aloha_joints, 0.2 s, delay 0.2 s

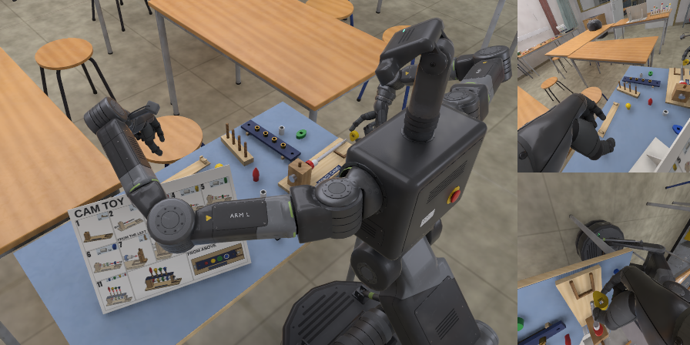R joints 71 80 -96 99 -53 65 -38, 359 -315 826, 37 82 -43, -73 -3 -69, 15, tips 16 25 124, 15 67 126, 7 44 66, -10 42 59, -21 40 53. L joints 84 56 -61 69 110 -83 -20, 536 329 1051, -22 -26 -94, -77 64 0, 23, tips 15 -21 124, 15 -73 125, 6 -43 74, -10 -40 66, -22 -39 60. Torso joints 280. Base. Camera -320 740 1878, 52 -46 -72, -67 -74 0
[1.468, 0.983, -1.063, 1.208, 1.921, -1.446, -0.354, 0.24, 0.015, -0.021, 0.124, 0.015, -0.073, 0.125, 0.006, -0.043, 0.074, -0.010, -0.040, 0.066, -0.022, -0.039, 0.060, 1.237, 1.395, -1.673, 1.726, -0.926, 1.127, -0.667, 0.16, 0.016, 0.025, 0.124, 0.015, 0.067, 0.126, 0.007, 0.044, 0.066, -0.010, 0.042, 0.059, -0.021, 0.040, 0.053, 0.280, 0.000, 0.000, 0.000]

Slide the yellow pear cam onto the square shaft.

[1.468, 0.984, -1.063, 1.208, 1.922, -1.446, -0.354, 0.24, 0.015, -0.021, 0.124, 0.015, -0.073, 0.125, 0.006, -0.044, 0.073, -0.010, -0.040, 0.066, -0.021, -0.039, 0.059, 1.207, 1.350, -1.680, 1.733, -0.974, 1.014, -0.660, 0.00, 0.017, 0.030, 0.123, 0.016, 0.061, 0.124, 0.007, 0.044, 0.066, -0.010, 0.042, 0.060, -0.021, 0.040, 0.053, 0.280, 0.000, 0.000, 0.000]
